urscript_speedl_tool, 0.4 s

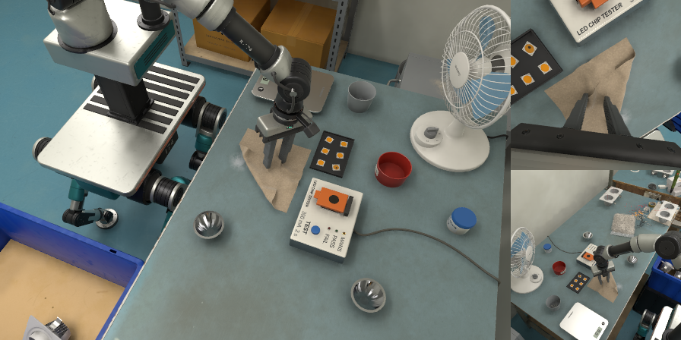R 46 870 620, -12 99 -6, -88 -14 -46, 36. Camera 890, -1 83 56, 100 1 0

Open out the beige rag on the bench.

speedl(in_tool([0.001, -0.008, 0.001, 0.00, 0.00, 0.00]), a=5)
rq_move(201)
